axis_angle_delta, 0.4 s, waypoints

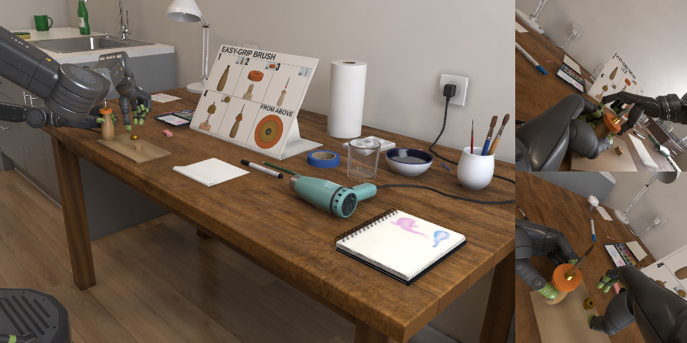R 525 -105 58, 0 1 -100, 83 56 1, 50, tips 15 14 124, 24 79 125, 6 79 125, -10 39 66, -21 39 60. L 470 -50 73, 17 -98 -9, -98 -17 -5, 21, tips 16 -26 124, 21 -60 126, 4 -63 125, -12 -65 121, -28 -61 109. Base. Camera -193 -1395 476, 64 67 -37, 72 -69 0

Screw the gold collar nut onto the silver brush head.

right position: 0.0 0.0 -1.4; gripper: 3.9; thumb: 0.0 0.9 -0.1; index: 0.0 -0.5 0.0; middle: 0.0 -0.4 -0.1; ring: 0.0 0.0 0.0; little: 0.0 0.1 -0.1
left position: 0.0 0.0 0.0; gripper: 0.6; thumb: 0.0 -2.8 -1.0; index: -0.1 1.5 -0.5; middle: 0.1 1.1 -0.4; ring: 0.0 0.1 -0.1; little: 0.0 0.0 0.0
base: 0.0 0.0 0.0
